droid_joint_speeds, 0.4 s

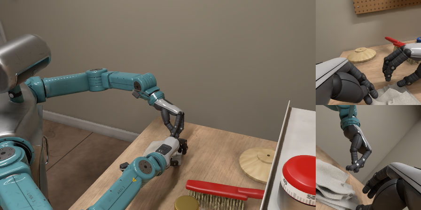R joints 107 75 -95 122 34 -14 54, 604 -214 28, 52 36 -78, 64 44 63, 25, tips 15 27 124, 21 67 125, 4 67 126. L joints 104 11 -76 77 84 -46 42, 618 -131 47, -20 -54 -82, -85 52 -14, 0, tips 13 -62 116, 21 -42 122, 5 -41 120. Torso joints 129. Camera 330 -939 642, 25 84 -48, 95 -31 -5

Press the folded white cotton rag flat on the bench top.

[0.00, 0.00, 0.00, 0.00, 0.00, 0.00, 0.00, 0.69, 0.002, -0.001, 0.000, 0.000, 0.000, 0.000, 0.000, 0.000, 0.000, -0.12, 0.04, -0.05, 0.12, -0.17, 0.12, 0.17, 1.00, 0.005, -0.025, -0.013, -0.004, 0.020, -0.010, 0.002, 0.018, -0.005, 0.000]
